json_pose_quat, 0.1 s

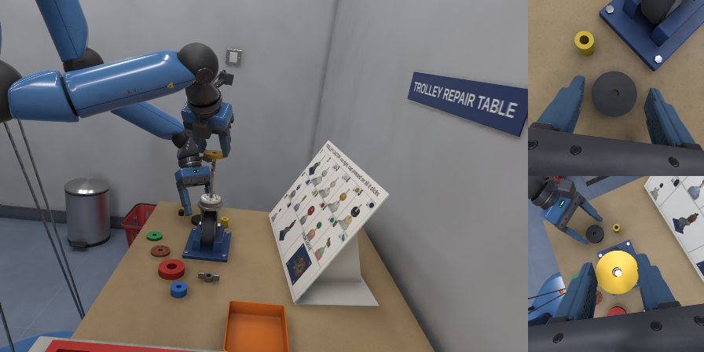R 510 -33 275, 24 52 -82, 91 -42 0, 47. L 504 141 39, 24 -52 -82, -91 -42 0, 70. Base. Camera 421 -837 499, 24 91 -33, 97 -22 12
{"right": {"position": [0.510, -0.033, 0.275], "rotation": [0.161, -0.804, -0.513, -0.253], "gripper": 0.047}, "left": {"position": [0.504, 0.141, 0.039], "rotation": [0.163, 0.805, -0.511, 0.253], "gripper": 0.070}, "base": [0.000, 0.000, 0.000]}

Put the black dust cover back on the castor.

{"right": {"position": [0.510, -0.034, 0.271], "gripper": 0.037}, "left": {"position": [0.509, 0.133, 0.023], "rotation": [0.162, 0.805, -0.511, 0.253]}}
